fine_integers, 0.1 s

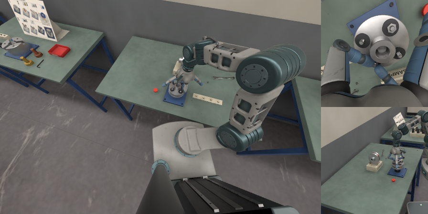R 412 -24 93, 0 0 -100, 100 -4 0, 7, tips 0 -13 127, 124 0 138, 0 13 126, -124 0 138. Base. Camera 0 158 684, 42 -4 -91, -9 -100 0
41216,-2411,9333,22682,21703,36,699,0,-1304,12672,12381,0,13812,0,1295,12617,-12372,0,13828,0,0,0

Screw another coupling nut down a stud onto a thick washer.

41208,-2394,10001,21669,22761,-6,745,0,-1266,12791,12370,0,13825,0,1302,12821,-12400,0,13802,26,2,3
